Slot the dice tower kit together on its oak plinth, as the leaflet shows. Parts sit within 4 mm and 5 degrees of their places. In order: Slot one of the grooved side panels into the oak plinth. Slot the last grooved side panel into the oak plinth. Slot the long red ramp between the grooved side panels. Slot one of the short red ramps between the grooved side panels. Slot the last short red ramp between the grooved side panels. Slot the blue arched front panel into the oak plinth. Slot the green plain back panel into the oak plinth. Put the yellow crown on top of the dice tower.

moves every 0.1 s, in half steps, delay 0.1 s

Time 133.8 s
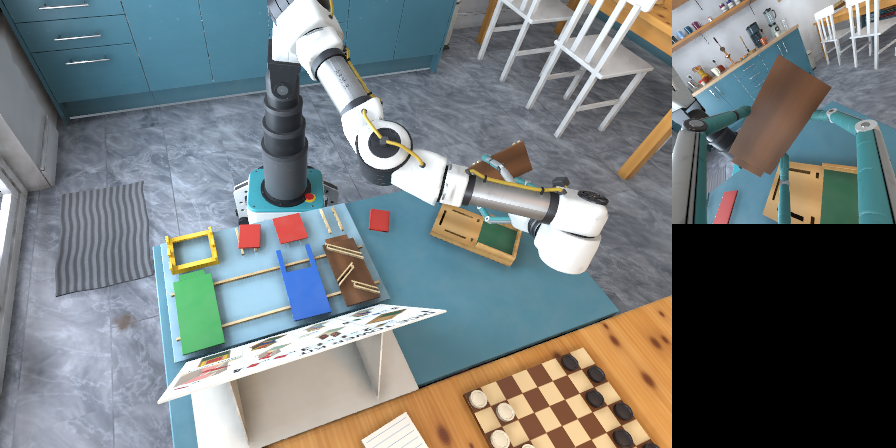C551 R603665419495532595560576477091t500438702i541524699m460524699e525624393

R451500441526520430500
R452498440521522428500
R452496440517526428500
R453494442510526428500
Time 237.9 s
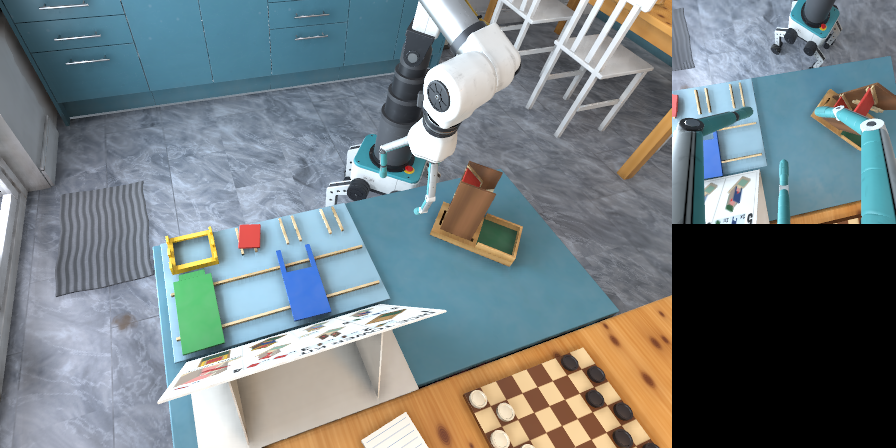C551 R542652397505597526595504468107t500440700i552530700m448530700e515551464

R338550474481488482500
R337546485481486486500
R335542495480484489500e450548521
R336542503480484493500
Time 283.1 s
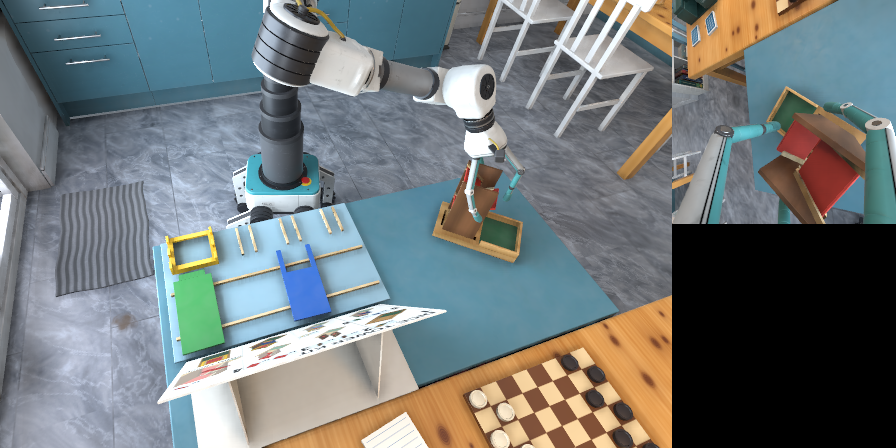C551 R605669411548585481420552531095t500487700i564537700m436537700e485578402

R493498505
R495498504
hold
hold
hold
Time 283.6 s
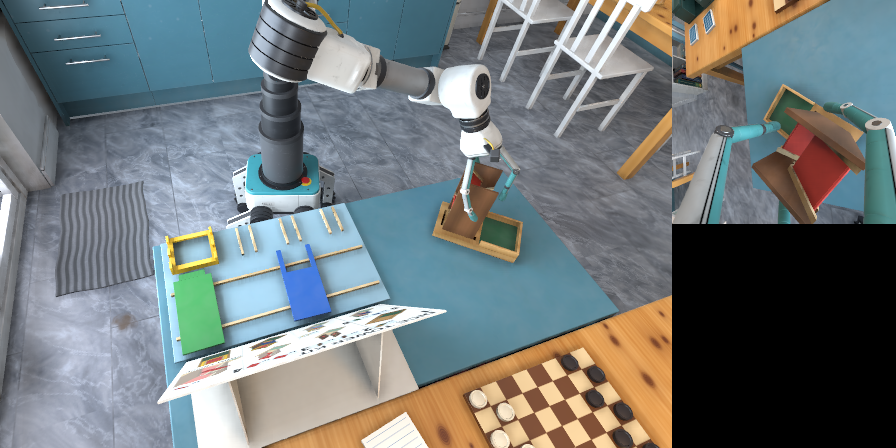C551 R604669411548586481420552531095t500487700i564537700m436537700e484577402

R505478502t500475501i476486500m524486500
R511454500t500461500i481489500m519489500
R509422501t500462499i492495499m508495499
R501400502t500475499i508505500m492505500
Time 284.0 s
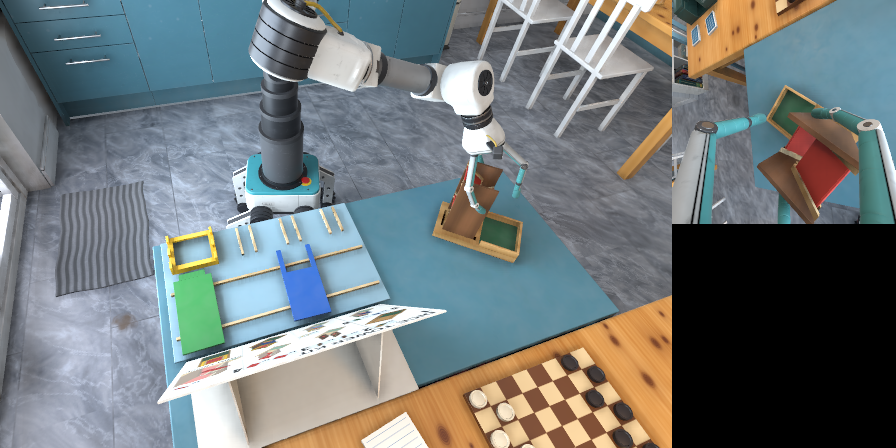C551 R605665411548586481420552531093t500449700i547527700m453527700e484576402

R489378490497502499500t500482500i514508500m486508500e472454510
R477366473493504499500t500483500i515509500m485509500
R458368448485510496500t500485500i513508500m487508500
R439382428478512494500
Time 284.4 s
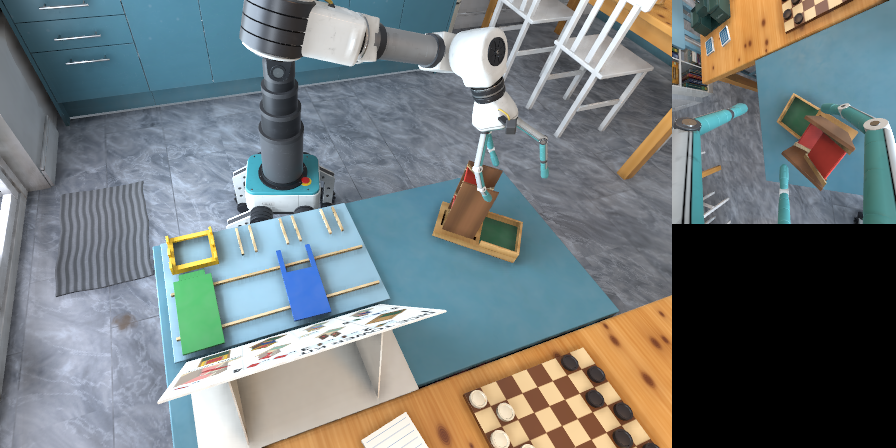C551 R603646407549584478421553531137t500425700i564537700m435537700e478567405

R416422412471512488500
R396468401465506485500m499500499e390436538
R381512401466494482500e372464537
R370542410468480481500e356494536
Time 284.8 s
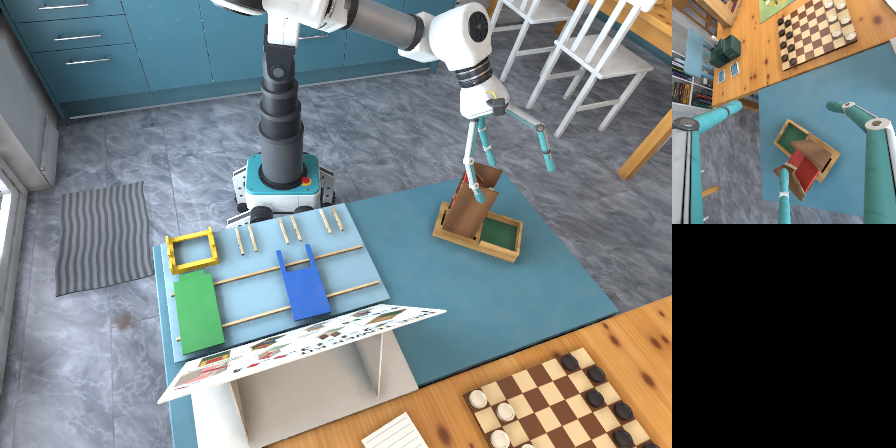C551 R590637391553576462427564524144t500422700i568539700m432539699e462555411

R359562426476464489500e352504542
R348574441485452496500
R342578452495444509500
R339574460503444518500
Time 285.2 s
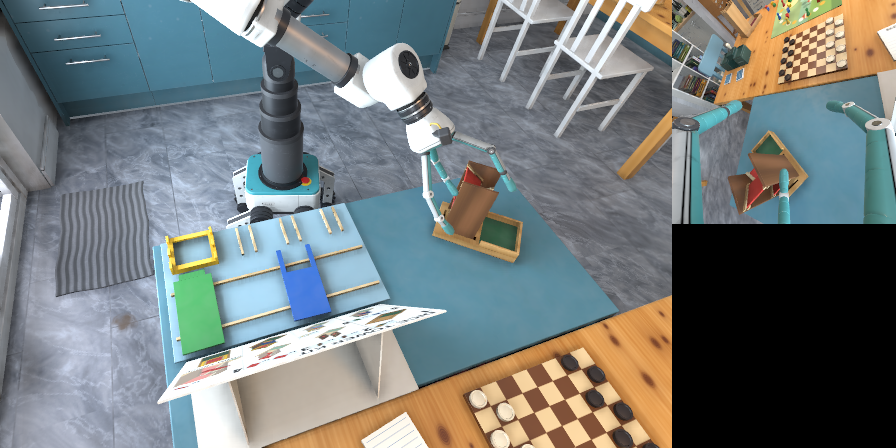C551 R569647380564569467427568501144t500422700i568540700m432539699e441555418

R341566464510448528500
R343560465513454536500
R349558463514460542500
R354558460513468546500e650422510
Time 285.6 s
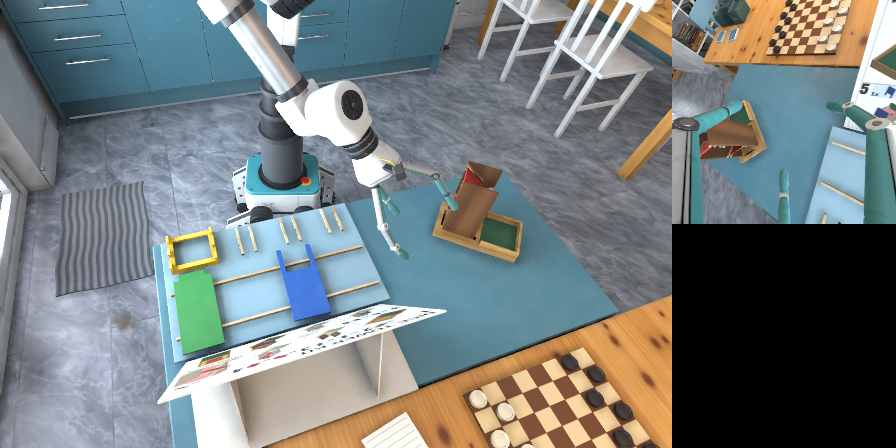C551 R544658376558580487419556484144t500422700i568540700m432539699e447537427

R356556458512474549500e650452494
R356556453511480550500e643480482
R356560449508484549500e627508471
R356566444506486550500
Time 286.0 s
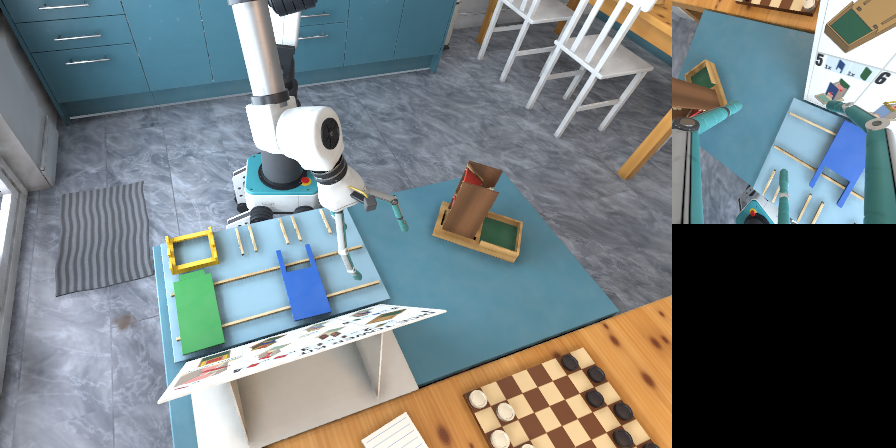C551 R521668370537593498409535476144t500422700i568540700m432539699e468531426

R359568441502490551500
R365568440500492550500
R382570448497494545500
R404572459496496537500
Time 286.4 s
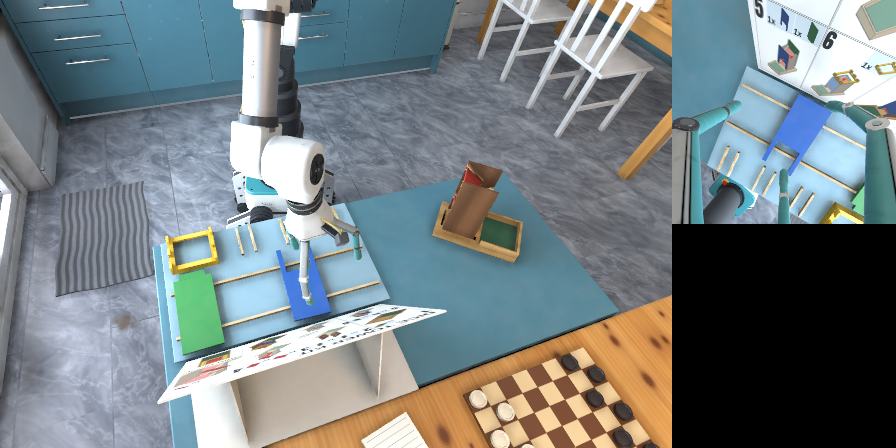C551 R501679362514599501405514472144t500422700i568540700m432539699e479535422

R436572477498498525500
R464566492e527560462
R485548500
hold
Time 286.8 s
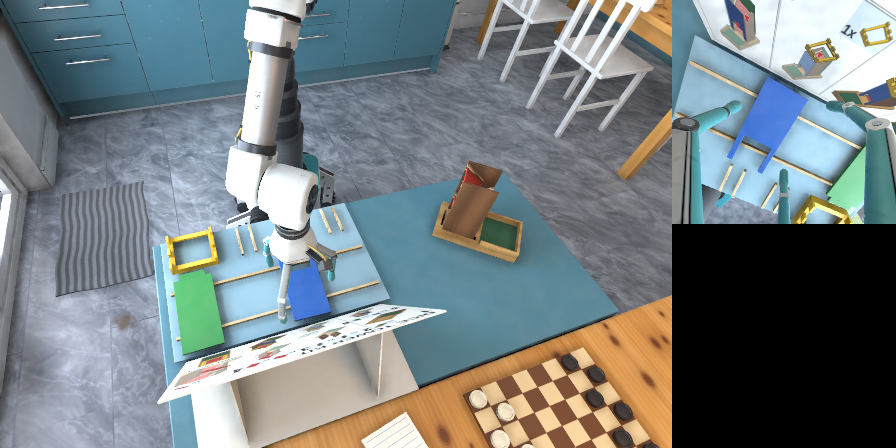C551 R490690358501600500404501471144t500422700i568540700m432539699e486544416

hold
hold
hold
hold
Rt500491500i488492501m514492501
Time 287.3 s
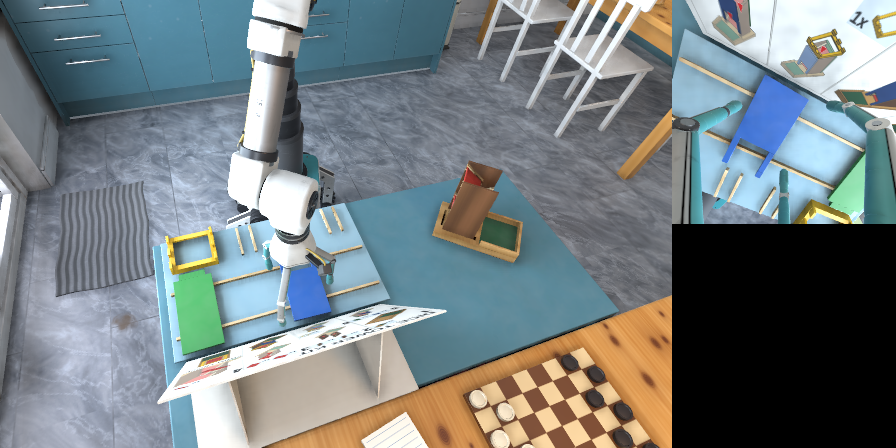C551 R490692358501600500404501471144t500422700i568540700m432539699e487546414

hold
Ri489493500m512493500
Ri494497499
hold
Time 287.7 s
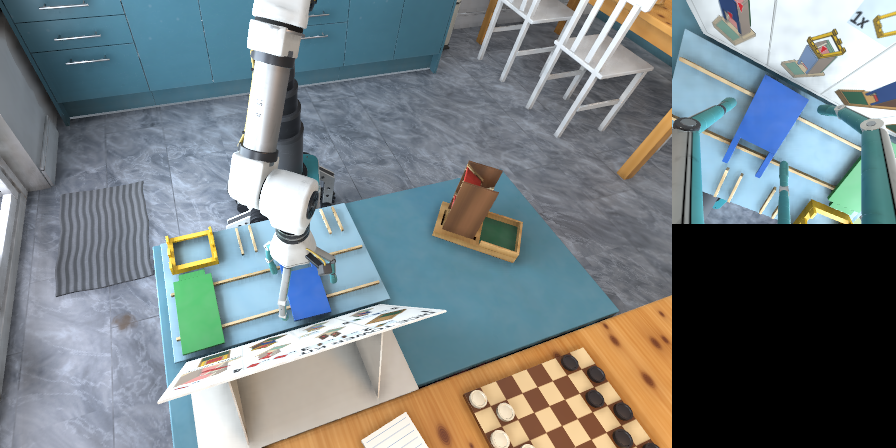C551 R490692358501600500404501471127t500413700i553530700m447530700e487546414

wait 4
R497506503
R496514506
R497522508498500501500
R497526508
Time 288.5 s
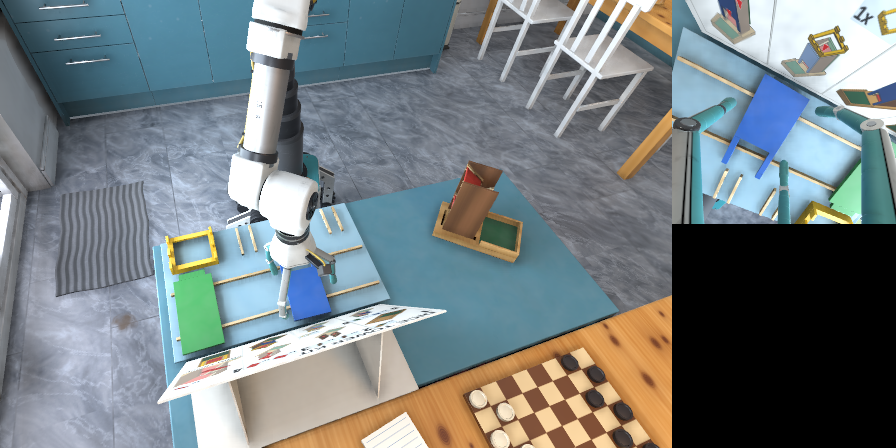C551 R490694358501600500404501471126t500413700i552530700m447530700e486546414

R498526505
R498526505
hold
hold
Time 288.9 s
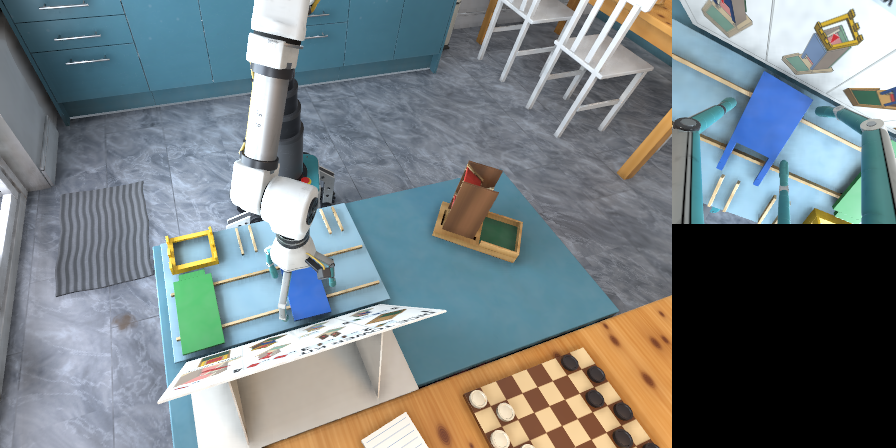C551 R490698359500600499404500471126t500413700i552530700m447530700e486549413

hold
hold
R499498503t500508500i488493500m510494500
Rt500522503m512493500
Rt500527504i491495500
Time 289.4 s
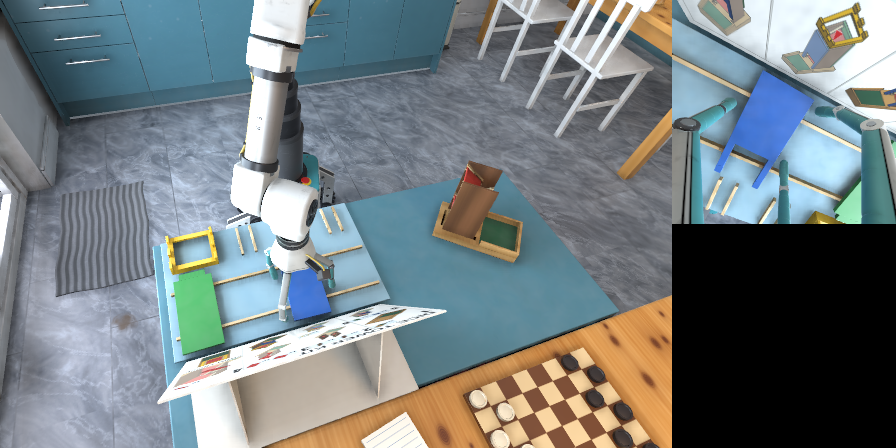C551 R489699359500600499404500471113t500419700i546526700m453527700e486550412

Rt500527502
Rt500527501m502499500
Rt500527500i499495499m503495500
Rt500527499i498488499m504488499
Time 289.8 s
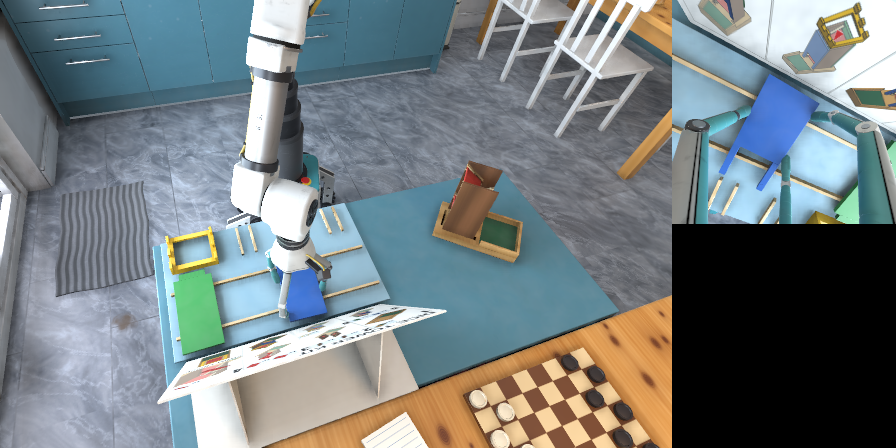C551 R490699359500600499404500471096t500441704i542530700m458531700e486550412

Rt500527499i496480498m504479499
Ri494476498m507476498
Ri490474497m510474497
hold
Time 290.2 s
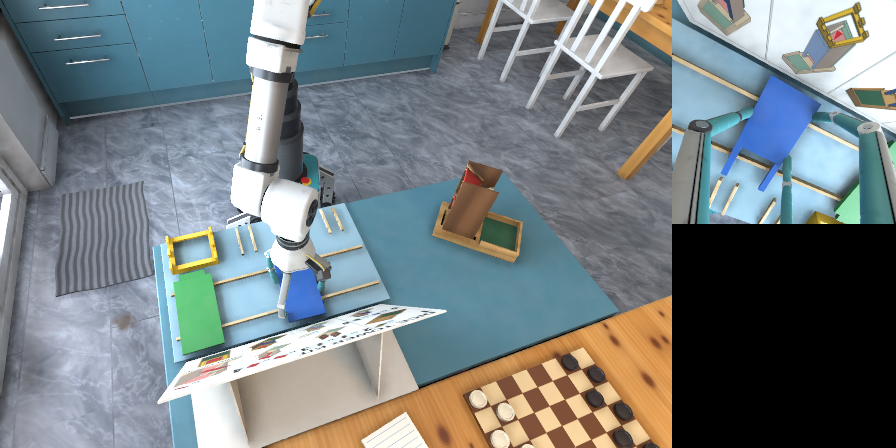C551 R489699359500600499404500471094t500440704i542528699m459529700e486550412

hold
R498480501
R498462501
R498442501
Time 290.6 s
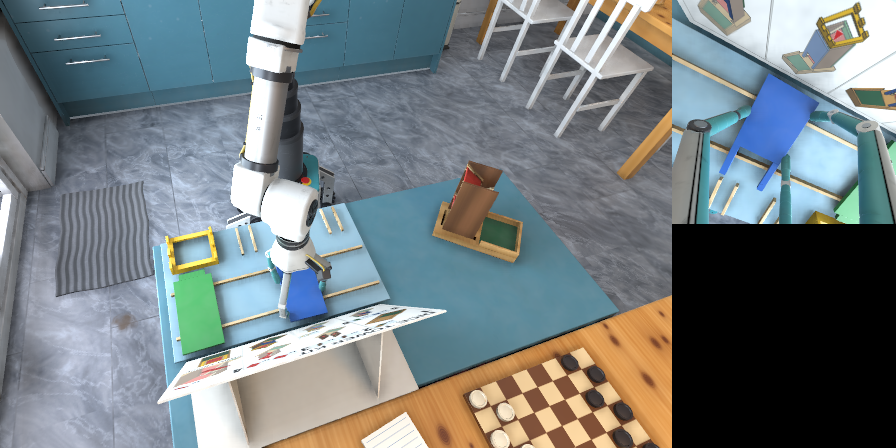C551 R490698359500600499404500471093t500438704i541526699m460527699e486548413

R497432503
R499434503
R499442503
R499460503
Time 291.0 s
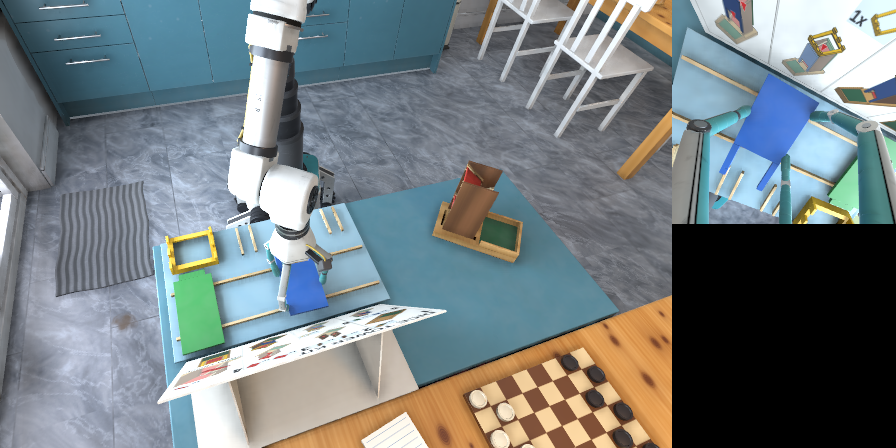C551 R489689359500600499404500471093t500438704i541526699m460527699e486542417

hold
hold
hold
hold
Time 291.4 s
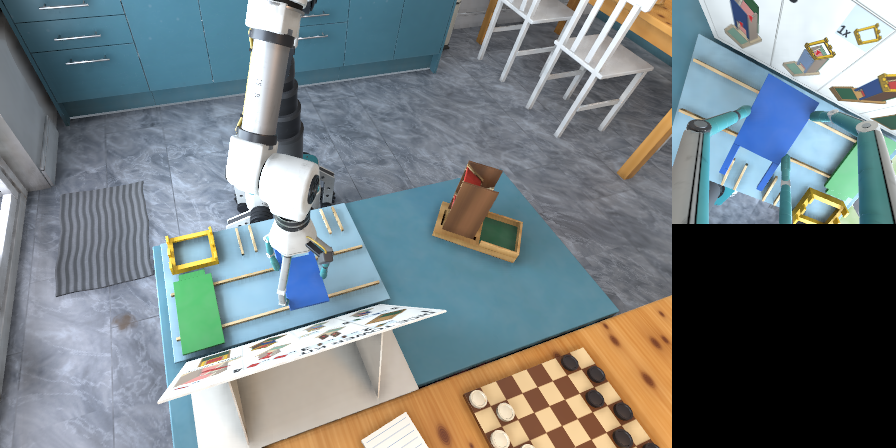C551 R490685359500600499404500471093t500438704i541526699m460527699e486540418

R516480511498492494500
R535462520495484489500e483476516
R561438530492476482500e470458530
R579420536491470478500
R596404541489468474500
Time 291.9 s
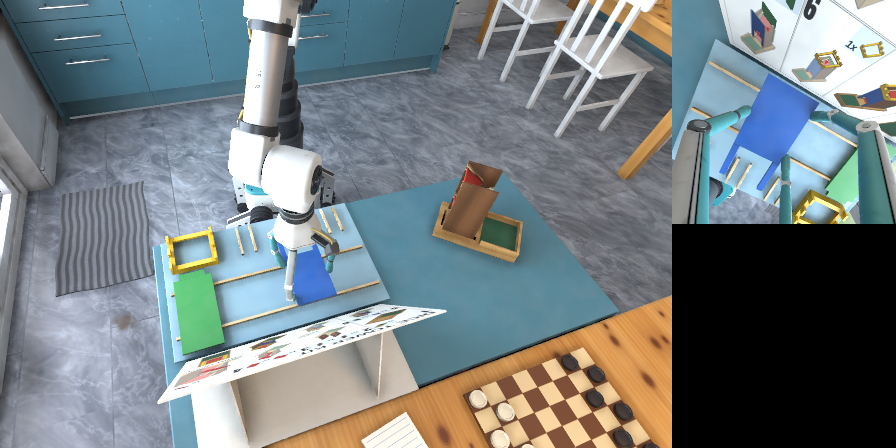C551 R496680361506600497407505463093t500438704i541526699m460527699e482534423

R605394542486468473500
R610386544486468473500
R612384543487470475500e458452553
R609388540487472475500e456462545
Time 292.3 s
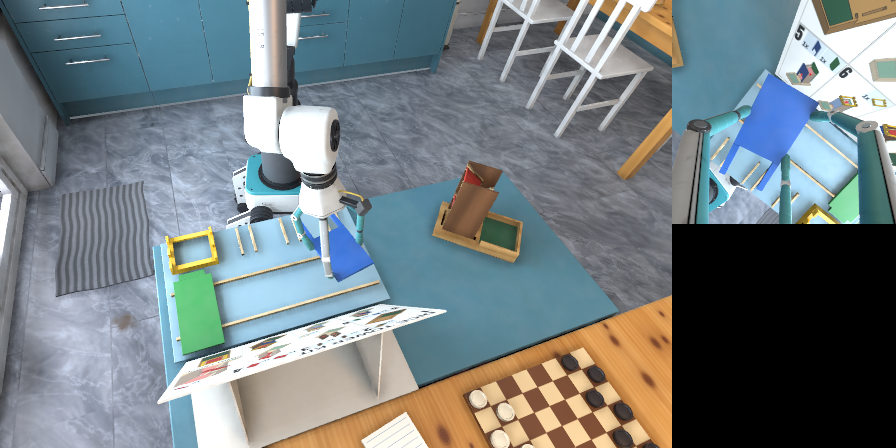C551 R513664367520598492416513447093t500438704i541526699m460527699e474524433

R606396539488474477500e420488526
R605398537486476478500e382518503
R605396536483478477500e369540489
R606392533483480477500e386546484
